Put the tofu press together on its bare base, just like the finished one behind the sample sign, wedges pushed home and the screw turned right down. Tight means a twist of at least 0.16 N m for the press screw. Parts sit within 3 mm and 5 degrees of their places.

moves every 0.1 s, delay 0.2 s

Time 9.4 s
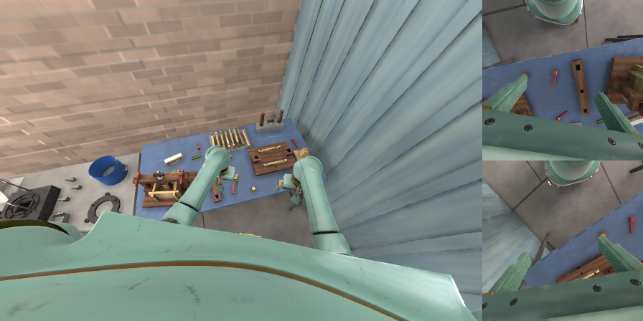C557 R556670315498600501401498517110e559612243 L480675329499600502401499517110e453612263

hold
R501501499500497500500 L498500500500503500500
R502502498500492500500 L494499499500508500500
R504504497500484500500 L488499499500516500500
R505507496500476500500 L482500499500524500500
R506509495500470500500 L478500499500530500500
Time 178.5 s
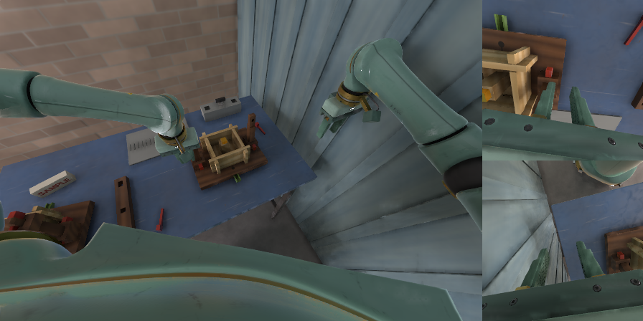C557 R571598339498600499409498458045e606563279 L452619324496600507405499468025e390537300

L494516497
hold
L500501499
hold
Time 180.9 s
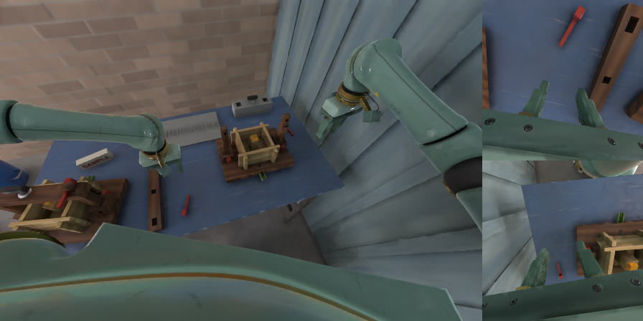C557 R571598339498600499409498458045e606563279 L438631317498600502405499469060e380542290

L464518486
L471517488
L482516493
L492514497
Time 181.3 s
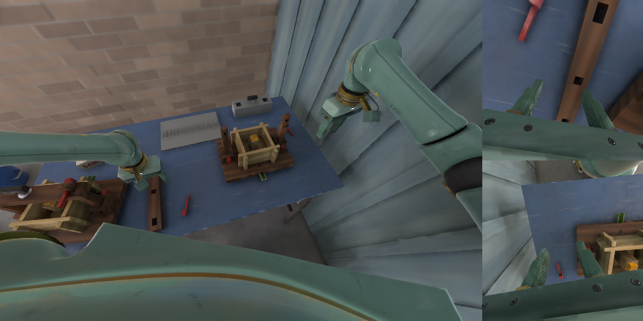C557 R571598339498600499409498458045e606563279 L421639311498600502405499469064e372543276

L498508499
hold
hold
L500508499
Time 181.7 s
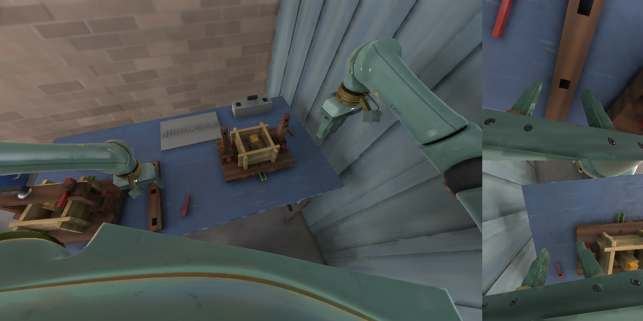C557 R571599339498600499409498458045e606563279 L416645309498600502405499469064e371545274

L499517499
L499519500
L499517499
L499511498
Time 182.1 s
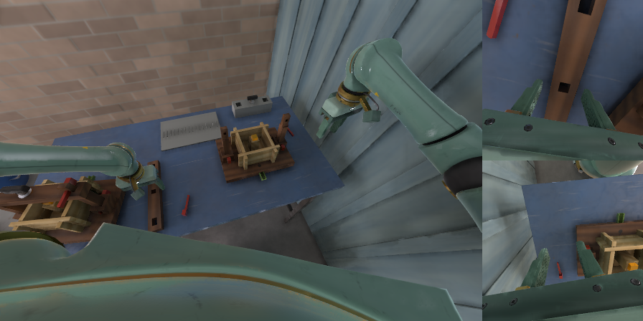C557 R571598339498600499409498458045e606563279 L416649309498600501405499469064e372546276

L500504499500500500468
L500501500
L500500500
hold
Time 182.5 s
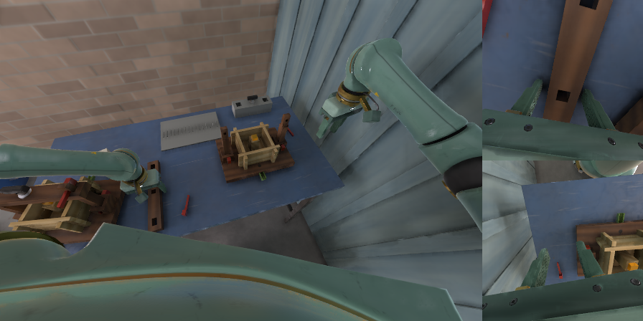C557 R571598339498600499409498458045e606563279 L416654308498600501405499469057e373548278

L500498500
L500490500
L500479499
L500464499
L500451500500501500500
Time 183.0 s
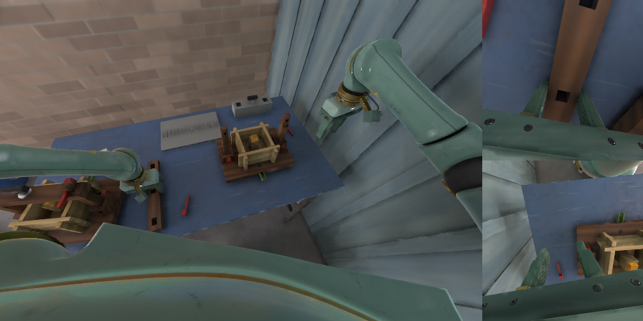C557 R571599339498600499409498458045e606563279 L416652308498600501405499469044e373547277

L502445501500503500500
L505443502500506500500
L510445505500514500500
L516449507499521501500
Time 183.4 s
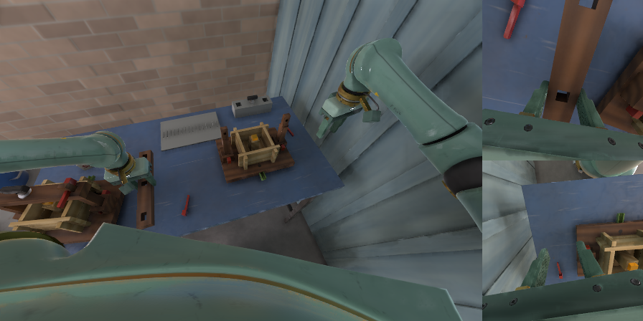C557 R571598339498600499409498458045e606563279 L416633309499600502404499471044e368542268

L521460509499528501500
L525470511500534500500e509492525
L527480512500536500500e512491529
L527487513500537500500e515493531
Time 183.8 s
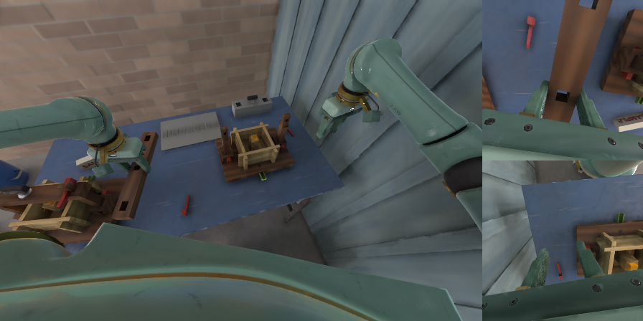C557 R571598339498600499409498458045e606563279 L423610312499600502400499508044e369538271

L527492513500537500500e516496530
L527493513500537500500e517495529
L528494513500538500500
L528494513501537500500
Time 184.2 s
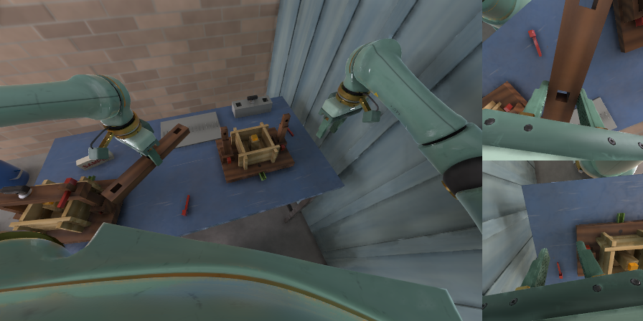C557 R571599339498600499409498458045e606563279 L434605318500600502417499555044e374536281

L528493513501537499500
L527493512500537499500
L527493513500538500500
L528493513501537500500
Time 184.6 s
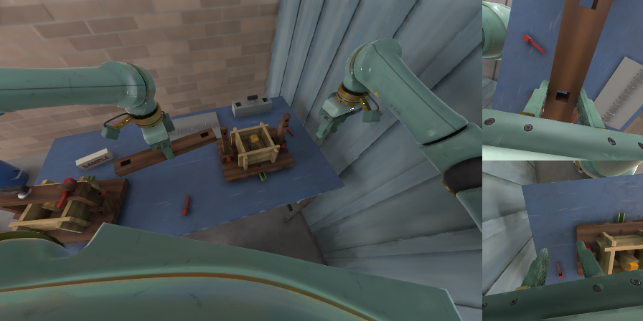C557 R571599339498600499409498458045e606563279 L447602324501600502461499592044e383534293

L527493512501537500500
L527493512500538500500
L527493513500538500500
L527494513501537500500
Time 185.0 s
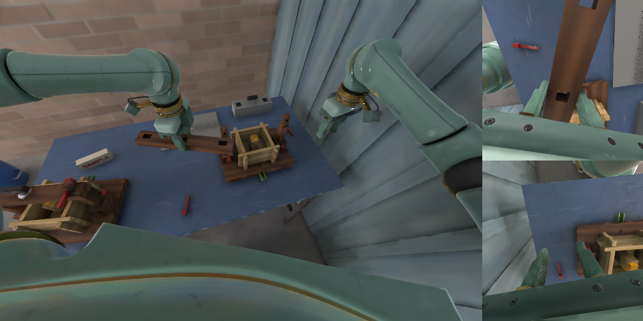C557 R571599339498600499409498458045e606563279 L459600330502600501519499598044e393535303

L527494512501537499500
L527494512500537499500
L527494512500537500500
L528493513501538500500
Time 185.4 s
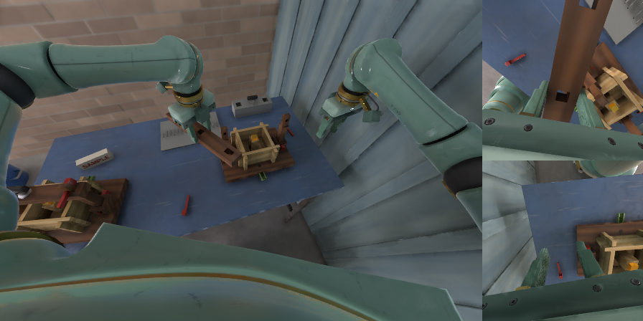C557 R571599339498600499409498458045e606563279 L472597336502600500570499571044e404536310

L528493513501538500500
L527493513501537500500
L527494512501537499500
L528494512500537499500
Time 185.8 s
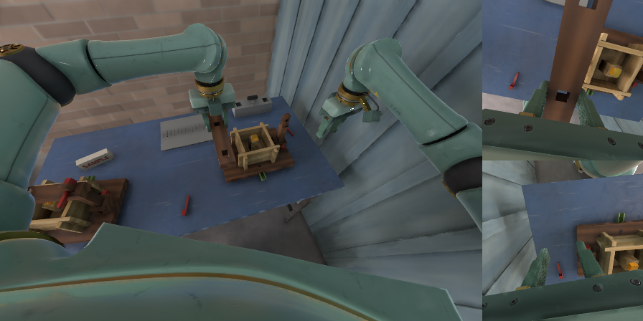C557 R571599339498600499409498458045e606563279 L484595341501600498598499521044e416539316

L527493512501537500500
L527493512501537500500
L526493513501537500500
L526494513501538500500
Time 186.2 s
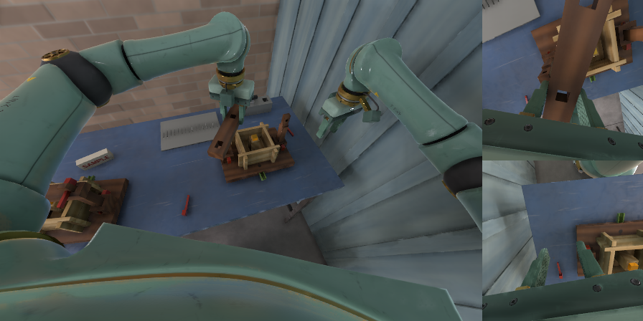C557 R571599339498600499409498458045e606563279 L497592347500600498593499463044e430542319

L525495512501536500500
L524498511501533499500
L520505509500527499500
L514513507501521500500
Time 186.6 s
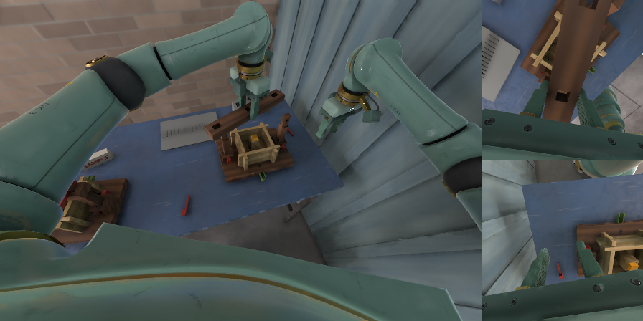C557 R571599339498600499409498458045e606563279 L509590352499600498558499418044e445545319

L508517504501512500500
L503518502501504500500
L500510501501501500500
hold
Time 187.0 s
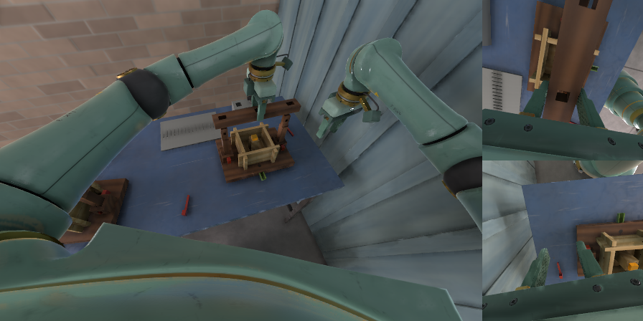C557 R571599339498600499409498458045e606563279 L515595355498600498529498404044e454550318

hold
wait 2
L499499499
hold
hold
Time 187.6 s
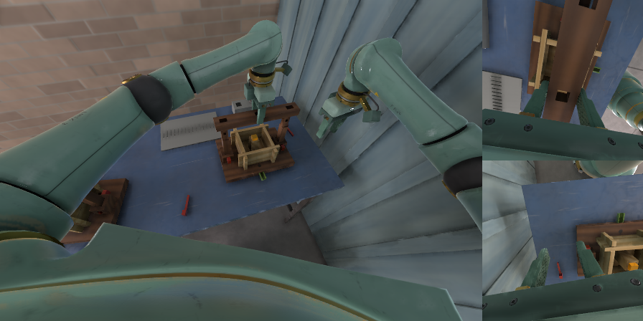C557 R571599339498600499409498458045e606563279 L515598355498600499528499404044e454551317

hold
L500500500
L499502499
L499504499
L499504499
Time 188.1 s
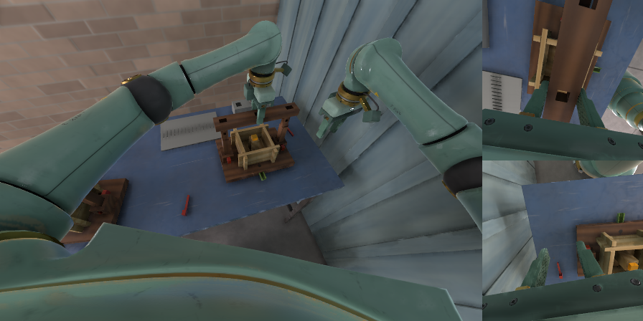C557 R571599339498600499409498458045e606563279 L515599355498600498528499404044e454552317

L500504499
L500504500
L500505500
L500504499
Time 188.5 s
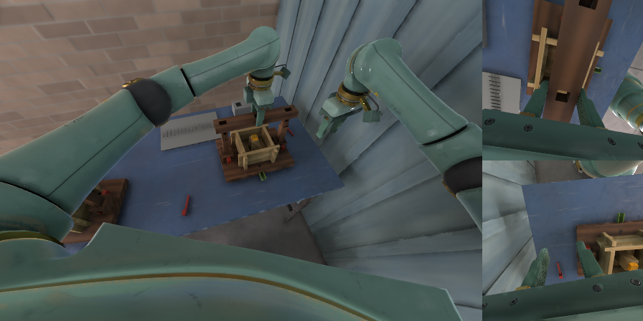C557 R571599339498600499409498458045e606563279 L515601355498600499528499404044e454553317

L499504499
L499505499
L500505499
L500504499
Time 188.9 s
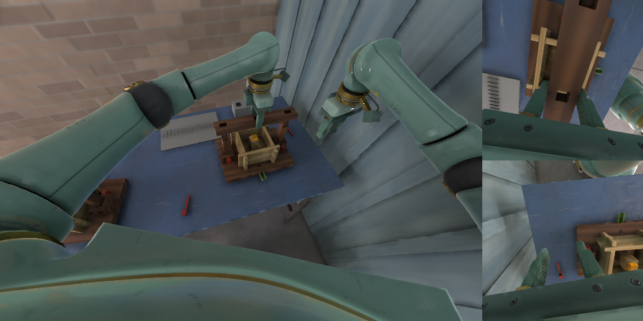C557 R571599339498600499409498458045e606563279 L515603355498600499528499404044e454554317

L500504500
L500505500
L500504499
L499504499
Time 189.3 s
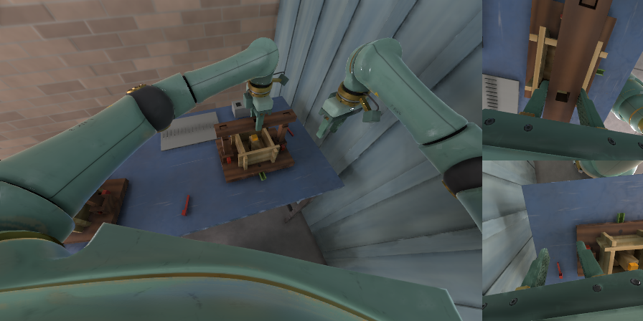C557 R571599339498600499409498458045e606563279 L515606355498600498528499404044e454556316

L499505499
L500505499
L500504500
L500504500
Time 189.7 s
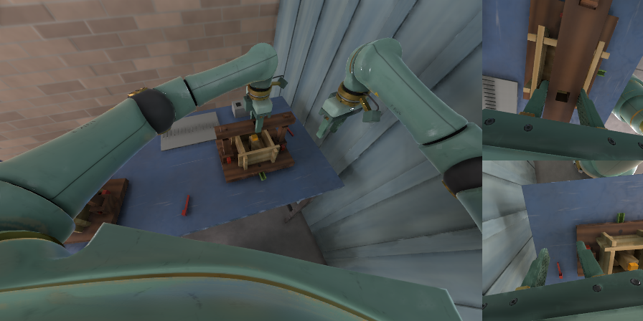C557 R571599339498600499409498458045e606563279 L515609355498600499528499404044e454557316

L500504499
L500504499
L500504500
L500505499
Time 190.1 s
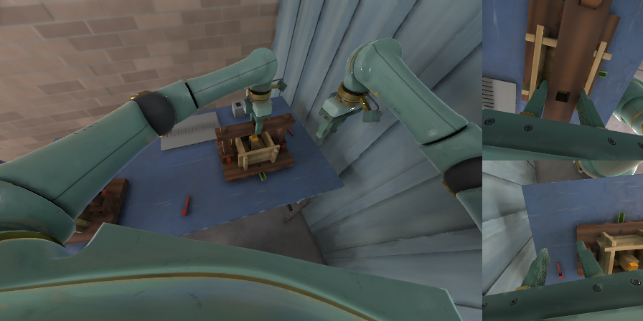C557 R571599339498600499409498458045e606563279 L515611355498600498528499404044e454559316

L500505499
hold
L499500500
hold
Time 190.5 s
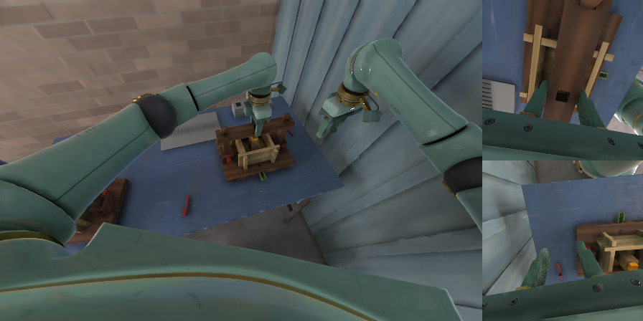C557 R571599339498600499409498458045e606563279 L515613355498600498528499404044e454560315

hold
L499501500500500500514
L499501500500500500511
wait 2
L500496499
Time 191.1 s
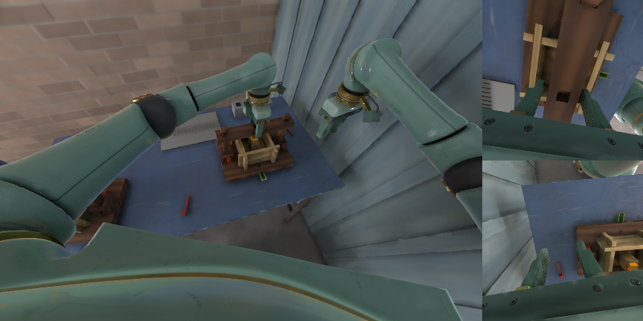C557 R571599339498600499409498458045e606563279 L515613355498600498528499404055e454560315

L500486498
L499475498500498500500e495484505
L496465495500493500500
L492461492499487500500
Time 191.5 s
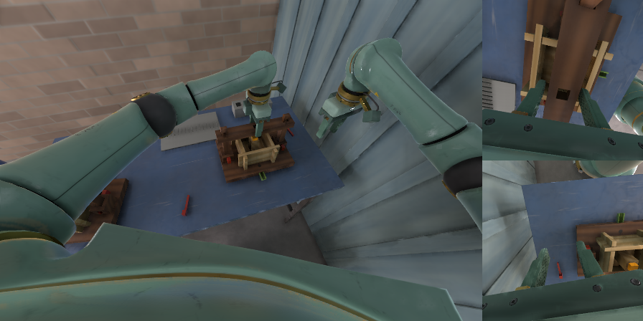C557 R571599339498600499409498458045e606563279 L515609355499600498528499404055e453557316

L488469488498479500500
L486480485498472501500
L483490482497466501500
L481498479497463501492
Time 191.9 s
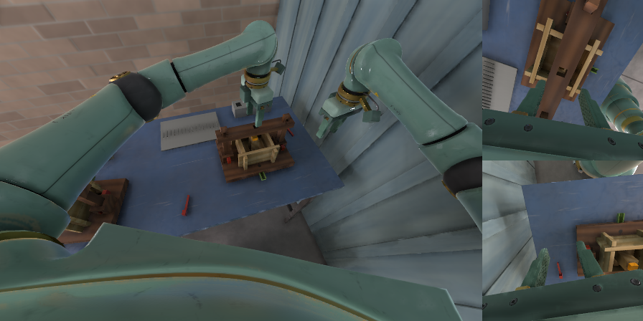C557 R571599339498600499409498458045e606563279 L512596352499600498546498411055e448550319

L480504478497461501500
L480508479497461502490
L480509479497462502500
L480509479497462502491
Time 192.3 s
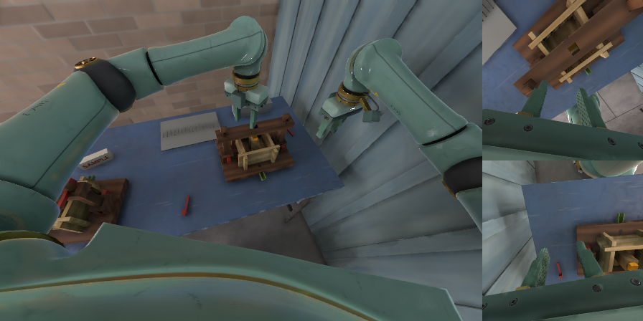C557 R571599339498600499409498458045e606563279 L504595344500600495586497449047e436545319

L480508479497462503500
L480508479497461503500
L480508479497461504500
L480509479497462504500
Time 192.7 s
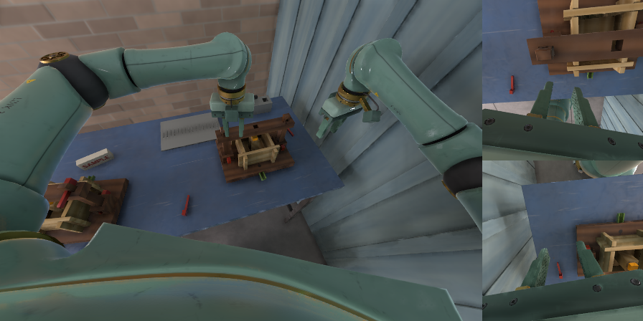C557 R571599339498600499409498458045e606563279 L495599335501600491600499504032e425542318

L481508479498462504500
L481508479498462504500
L480508479497462505500
L480509478497462505500
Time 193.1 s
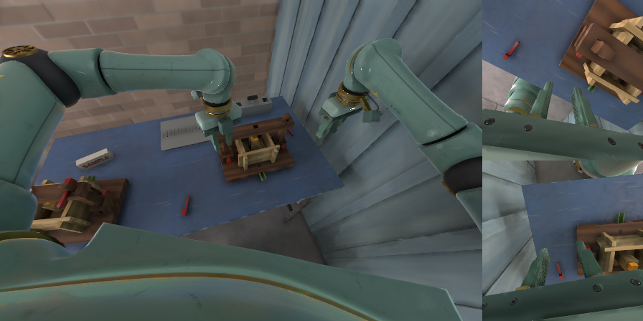C557 R571599339498600499409498458045e606563279 L486603326502599489580505560032e416539315

L480508479497463505500
L480507479497463505500
L480508479498462506500
L480508479498462507500
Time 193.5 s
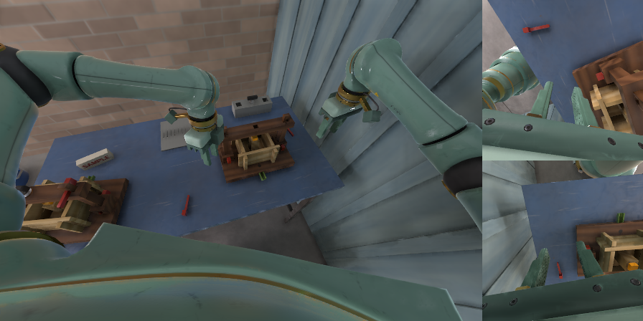C557 R571599339498600499409498458045e606563279 L477606317502599487534512593032e407537312

L480508479497463507500
L481507479497463507500
L480507479498463507500
L480508480498463507500
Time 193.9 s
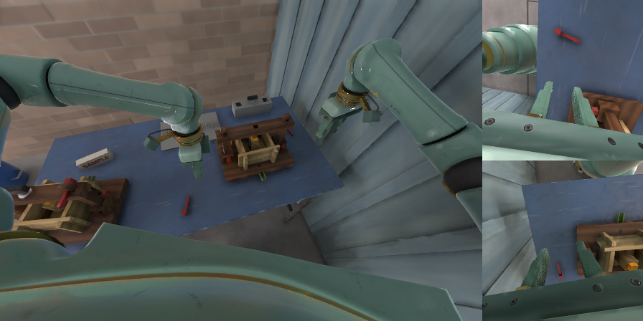C557 R571599339498600499409498458045e606563279 L468610308501599484476515596032e399535308

L481508479498462508500
L481510480498463508500
L481515480498464508500
L481522481498466508500
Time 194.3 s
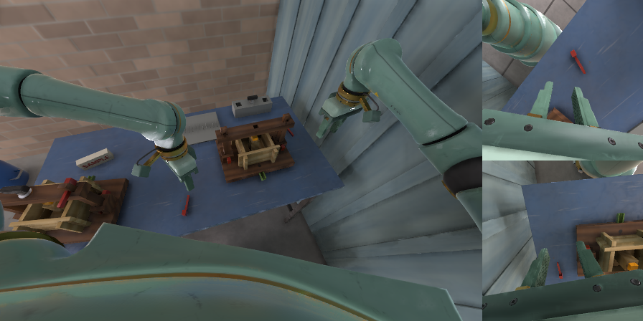C557 R571599339498600499409498458045e606563279 L459614298500598482426512566032e392534302

L483533483498469507500
L487541486498475506500
L492545491499484504500
L496543495500491502500e505528500
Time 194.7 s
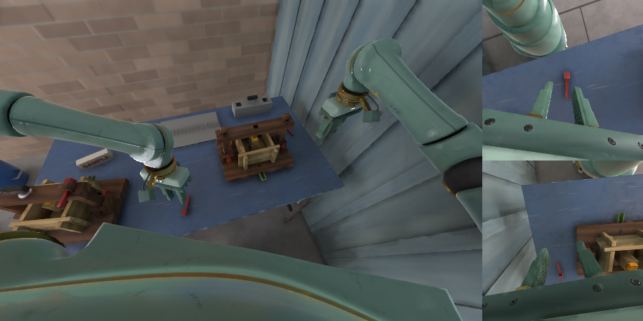C557 R571599339498600499409498458045e606563279 L450624290499598478402503519032e386539297

L498531498500496501500e504523499
L499519499
L500509500
hold
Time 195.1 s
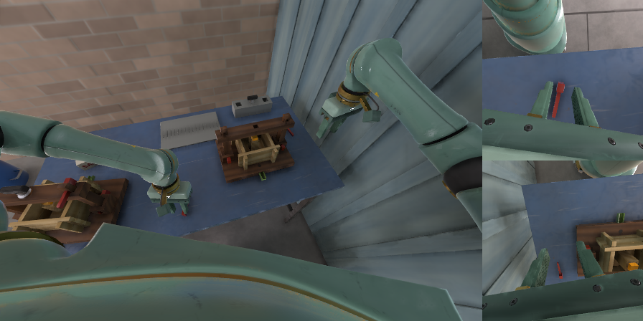C557 R571598339498600499409498458045e606563279 L448642287498597476400498502032e388550297

hold
L501508499
L501516499501500500500
L501519499
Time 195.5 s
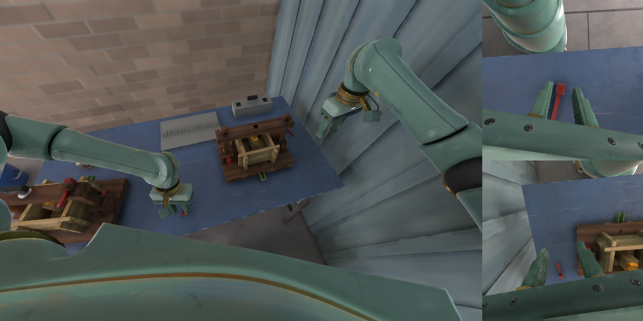C557 R571598339498600499409498458045e606563279 L448644287498597477400499502032e388551297

L501517499
L500511499
L500505499500499499468
hold
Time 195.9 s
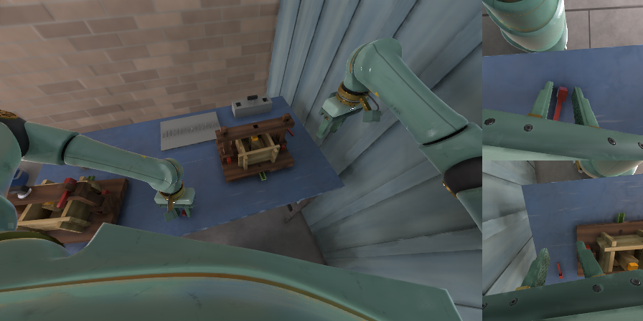C557 R571598339498600499409498458045e606563279 L448652287498597477400498502032e390556298

hold
hold
L500498500
L500490500
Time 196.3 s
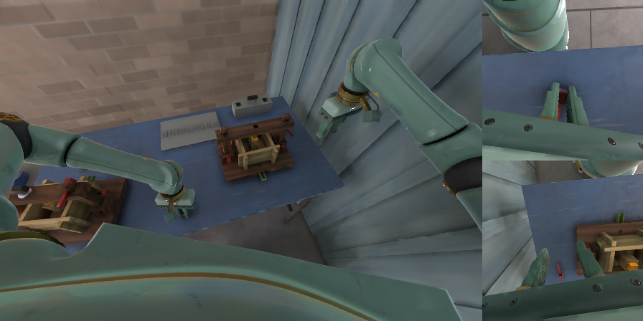C557 R571598339498600499409498458045e606563279 L448653287499597477400499501013e390557297

L502480501
L506467504
L511456508500498501500
L518453515500496501500
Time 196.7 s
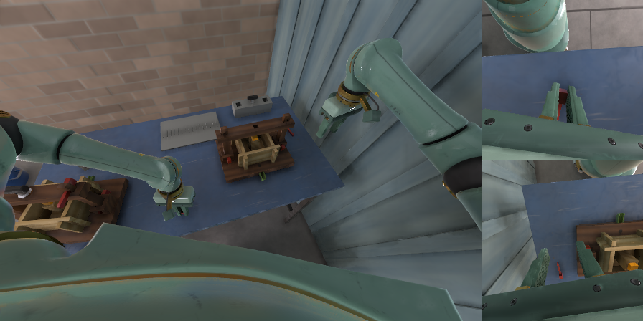C557 R571598339498600499409498458045e606563279 L450645288499597478400500501013e389552297

L524454521500495500500
L530458525499495500500
L534461529499494500500
L536463532500493500500
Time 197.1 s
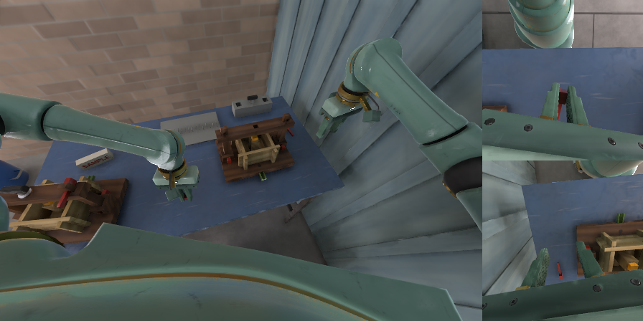C557 R571598339498600499409498458045e606563279 L458627295500598478400499495013e391544301

L537465532500493500500
L537467532500492500500
L537468532500492500500
L536472530501493499500
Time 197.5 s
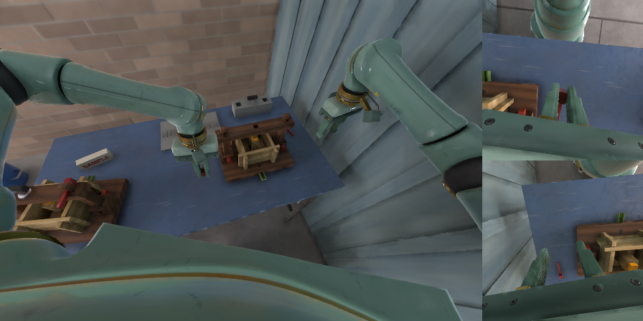C557 R571598339498600499409498458045e606563279 L476609310502597477401498483013e407532312

L532480526501494499500
L524493519500495500500
L516505513500497500500
L508514507
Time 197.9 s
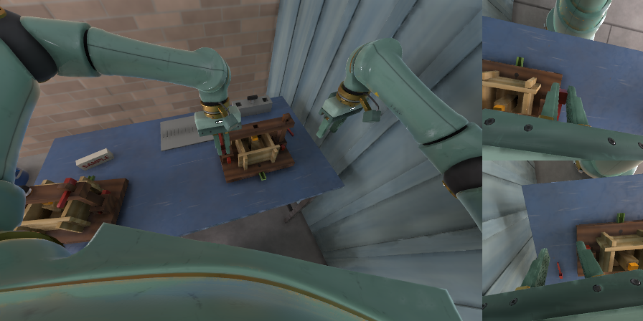C557 R571598339498600499409498458045e606563279 L489601321504597478403499474013e417527315

L503516503
L500511500
hold
hold
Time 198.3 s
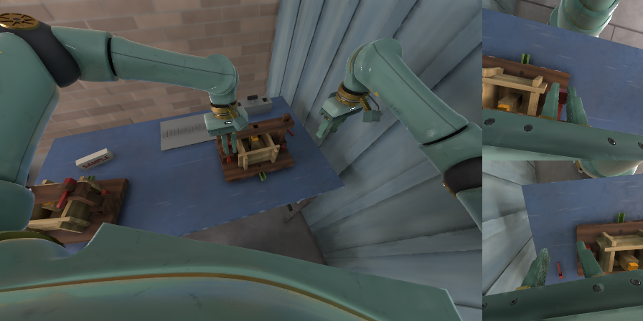C557 R571598339498600499409498458045e606563279 L492606324505597478404499473013e423530317

hold
L500500501
L499500503500499500500
L498499504
L498499505
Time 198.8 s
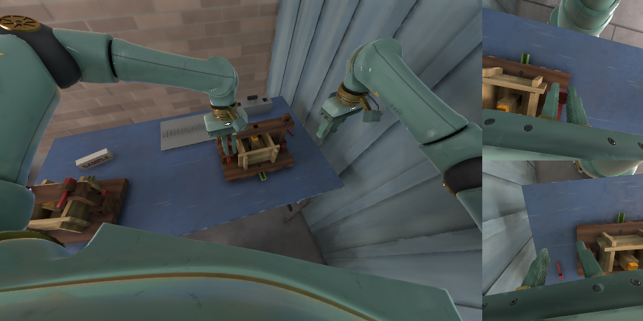C557 R571598339498600499409498458045e606563279 L492607324505597478404499473013e423531317

L498500505
L499500504
L499499505
L499499505
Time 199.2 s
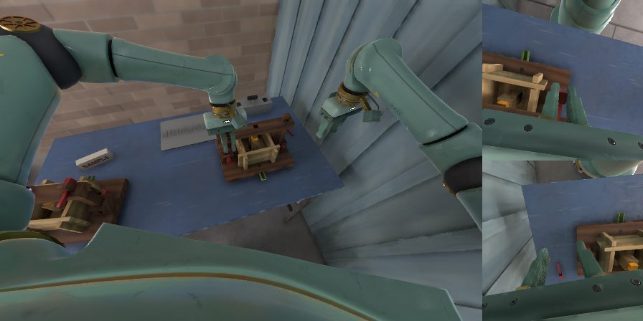C557 R571598339498600499409498458045e606563279 L491607326505597478404499472013e422531317

L498500504
L498500504
L498499505
L499499505
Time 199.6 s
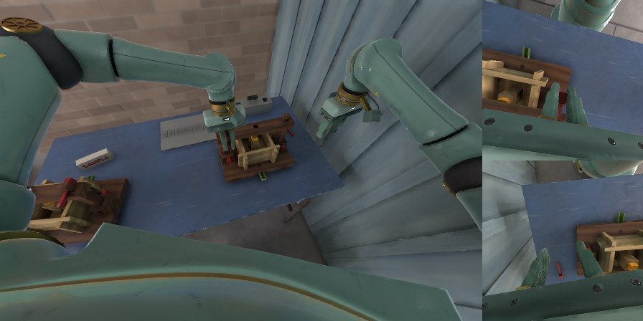C557 R571598339498600499409498458045e606563279 L491607328505597478404499472013e423532317

L499500504
L498499504
L498499505
L499499505
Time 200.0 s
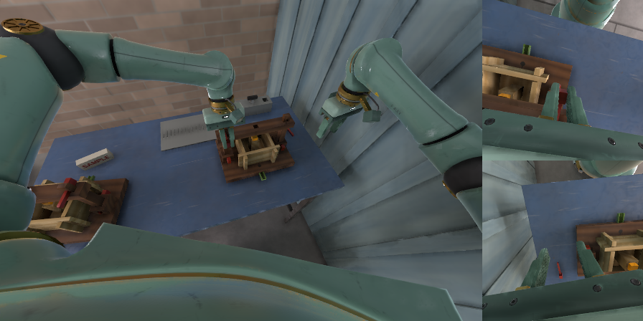C557 R571598339498600499409498458045e606563279 L490607331505597478404499472013e423532317

L499500504
L499500505
L498499505
L498499504
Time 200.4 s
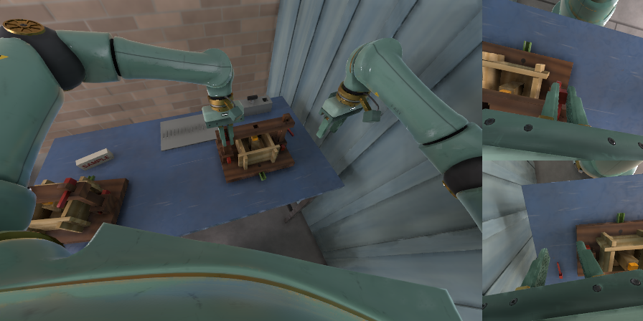C557 R571598339498600499409498458045e606563279 L489607333505597478404499472013e423532318

L498499505
L499500505
L499500504
L498499504
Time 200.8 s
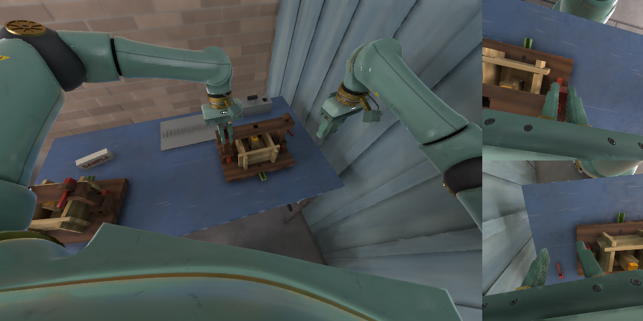C557 R571598339498600499409498458045e606563279 L489606335505597478404499472013e423532318

L498499505
L498500505
L498500504
L498499504
